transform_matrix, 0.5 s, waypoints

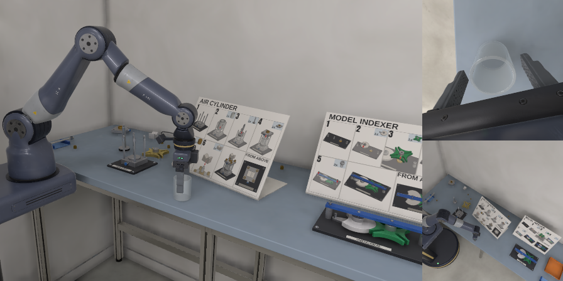R 270 -475 52, 0 1 -100, 91 41 0, 84. Base. Camera -584 -1074 523, 82 48 -30, 52 -85 5
matrix: -0.414 0.910 -0.002 0.270 0.910 0.414 0.005 -0.475 0.006 0.000 -1.000 0.052; gripper: 0.084
base: 0.000 0.000 0.000

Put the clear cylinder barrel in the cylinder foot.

matrix: -0.415 0.910 -0.002 0.270 0.910 0.415 0.002 -0.474 0.002 -0.001 -1.000 0.051; gripper: 0.051
